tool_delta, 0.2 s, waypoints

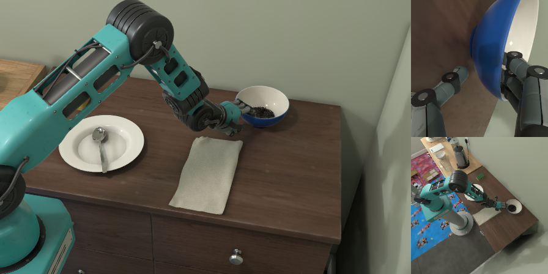R 132 916 1098, 60 56 57, 41 -83 38, 24, tips 0 -20 122, 19 19 123, 0 18 123, -19 20 123. Camera 962, 2 67 75, 100 -3 0

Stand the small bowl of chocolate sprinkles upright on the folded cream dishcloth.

R500500500500500501491t500505500i500496500m500495500r500502500
